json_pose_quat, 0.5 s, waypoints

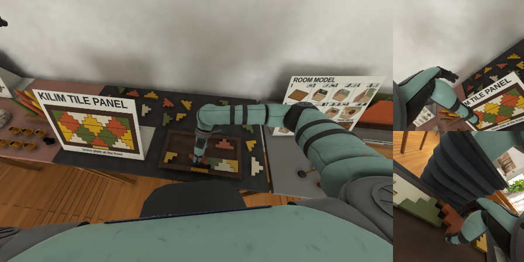R 298 -41 60, 0 1 -100, -89 45 0, 47, tips 11 9 105, 17 68 105, 3 69 105. L 401 367 514, 0 0 -100, -100 0 0, 81, tips 13 10 103, 18 -89 104, 3 -90 105. Base. Head -5 56. Camera 92 -4 629, 51 -5 -86, -8 -100 1
{"right": {"position": [0.298, -0.041, 0.060], "rotation": [0.004, -0.524, 0.852, 0.002], "gripper": 0.047, "thumb": [0.011, 0.009, 0.105], "index": [0.017, 0.068, 0.105], "middle": [0.003, 0.069, 0.105]}, "left": {"position": [0.401, 0.367, 0.514], "rotation": [0.000, -0.708, 0.707, -0.001], "gripper": 0.081, "thumb": [0.013, 0.010, 0.103], "index": [0.018, -0.089, 0.104], "middle": [0.003, -0.090, 0.105]}, "base": [0.000, 0.000, 0.000], "head": [-0.083, 0.975]}

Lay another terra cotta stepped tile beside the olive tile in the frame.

{"right": {"position": [0.279, -0.044, 0.058], "rotation": [0.001, -0.624, 0.781, -0.001], "gripper": 0.032, "thumb": [0.013, 0.043, 0.096], "index": [0.017, 0.047, 0.101], "middle": [0.004, 0.055, 0.102]}, "left": {"position": [0.400, 0.367, 0.514], "rotation": [-0.001, -0.707, 0.707, 0.000]}}
